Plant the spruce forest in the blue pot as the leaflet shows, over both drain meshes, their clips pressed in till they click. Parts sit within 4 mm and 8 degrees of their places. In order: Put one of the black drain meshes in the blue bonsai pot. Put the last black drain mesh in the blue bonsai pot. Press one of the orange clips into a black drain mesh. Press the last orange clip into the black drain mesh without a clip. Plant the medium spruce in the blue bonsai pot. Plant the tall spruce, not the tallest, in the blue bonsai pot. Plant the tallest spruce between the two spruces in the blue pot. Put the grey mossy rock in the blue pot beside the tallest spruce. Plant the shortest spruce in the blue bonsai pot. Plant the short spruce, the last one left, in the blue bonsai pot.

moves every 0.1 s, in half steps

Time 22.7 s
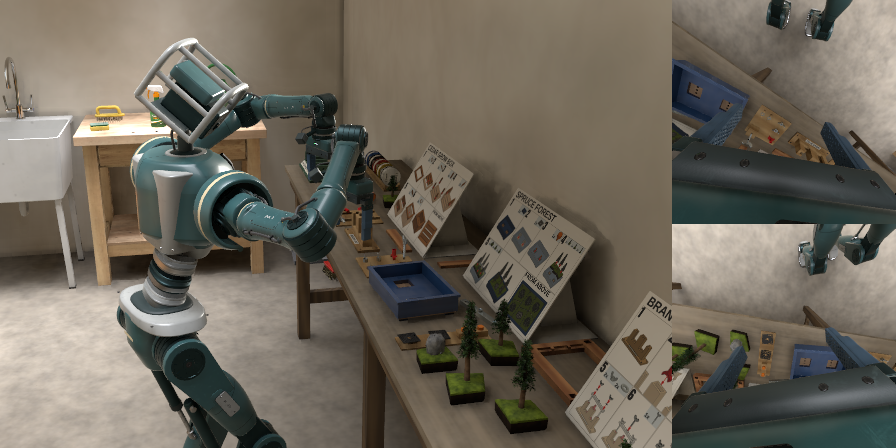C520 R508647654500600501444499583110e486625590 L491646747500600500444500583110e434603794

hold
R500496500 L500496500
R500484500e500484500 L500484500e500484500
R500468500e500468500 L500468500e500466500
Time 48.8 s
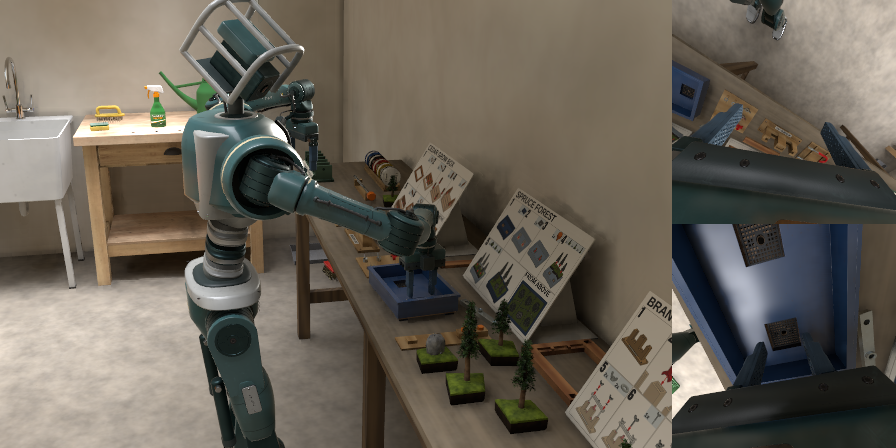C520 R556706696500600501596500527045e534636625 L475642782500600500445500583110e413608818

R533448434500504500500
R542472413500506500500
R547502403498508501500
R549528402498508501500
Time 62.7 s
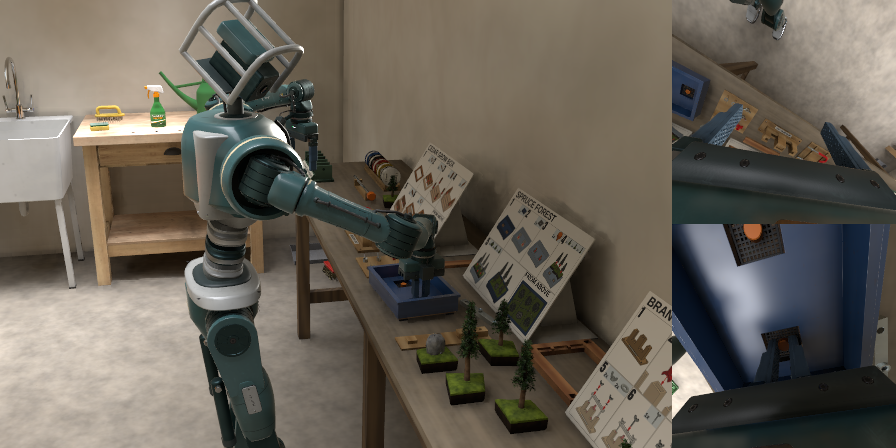C520 R556714697500600501596500527014e533640628 L475642782500600500445500583110e413608818

hold
hold
hold
R500500500500500500514
R500500500500500500507
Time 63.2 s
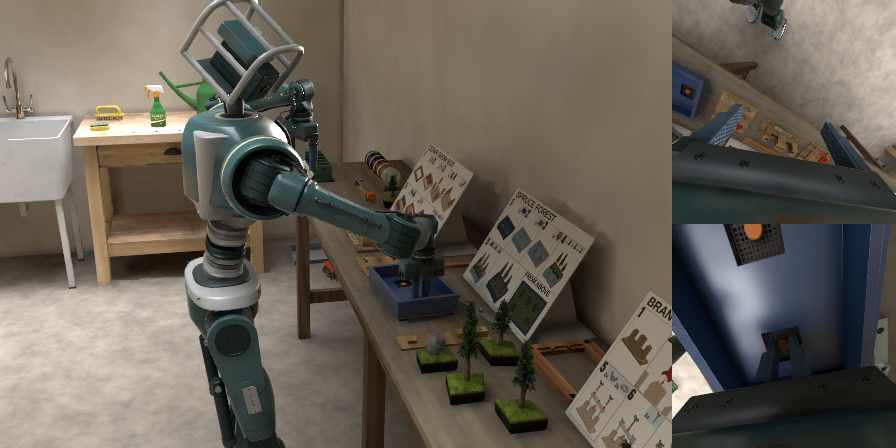C520 R556714697500600501596500527015e533640628 L475642782500600500445500583110e413608818

hold
hold
R500486500
R500464500
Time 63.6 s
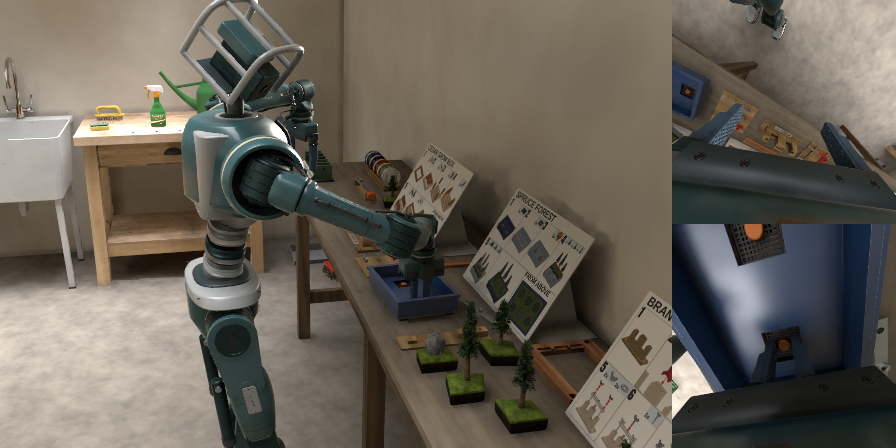C520 R556713697500600501596500527021e533639628 L475642782500600500445500583110e413608818

R504444491500500500525
R508432474
R517430450497498499500
R525440425497494499500
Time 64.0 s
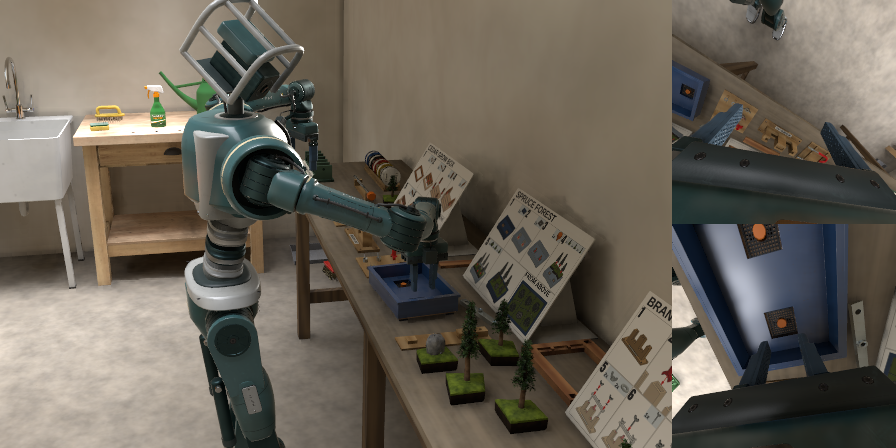C520 R558700692500600500596500528044e535633621 L475642782500600500445500583110e413608818

R530454408497494499500
R532464400496494500500
R534472399496494500500
R535474398497492499500
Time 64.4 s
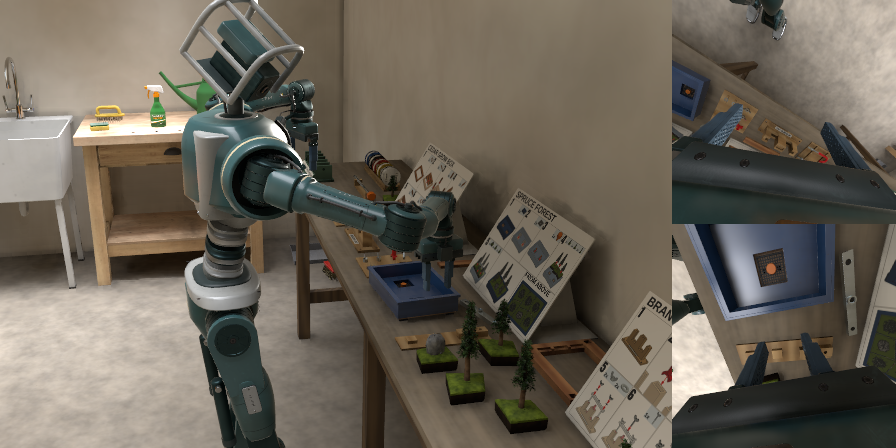C520 R563693674501600498595500532046e532627605 L475642782500600500445500583110e413608818

R534476396497492499500
R534476396496494500500
R535476398495494499500
R537474397496494498500
